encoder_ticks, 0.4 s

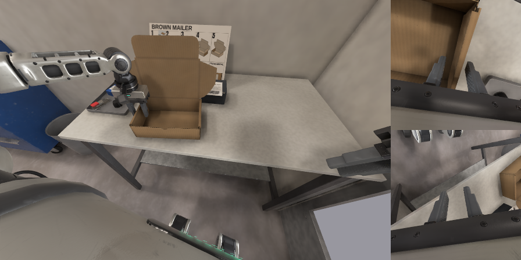R joints 65 80 -56 125 -66 80 -139, 329 -225 1010, -2 49 -87, -5 87 49, 30. L joints 93 73 -102 103 89 -80 47, 413 379 903, 0 0 -100, -29 96 0, 38. Torso joints 405. Base. Head 20 50. Camera 113 26 1274, 61 22 -77, 34 -94 0
2785,2954,1416,3473,1296,2961,471,30,3102,2879,887,3215,3055,1132,2578,38,405,0,0,2048,2274,2616

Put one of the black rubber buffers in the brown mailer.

2781,2955,1413,3474,1292,2957,469,30,3168,2888,918,3224,3094,1045,2576,42,408,0,0,2048,2274,2616
